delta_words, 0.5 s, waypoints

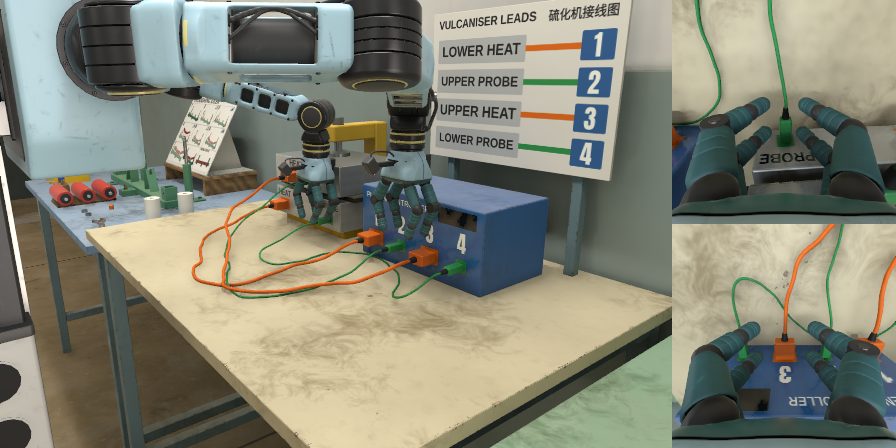R 114 261 910, -3 100 -2, -59 0 80, 48, tips 19 -32 131, 19 32 131, -19 33 131, -19 -32 131. L -52 308 1180, -5 100 6, -59 -8 81, 28, tips 19 22 131, 19 -22 131, -19 -22 131, -19 22 131. Base. Camera 375, 0 27 96, 100 1 0

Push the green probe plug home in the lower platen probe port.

R left 1 down 1 tipaway 0 open 1t500500500i500500500m500501500r500500500 L left 2 down 14 away 4 tipaway 0 open 1t500500500i500500500m500500500r500500500 B500500500
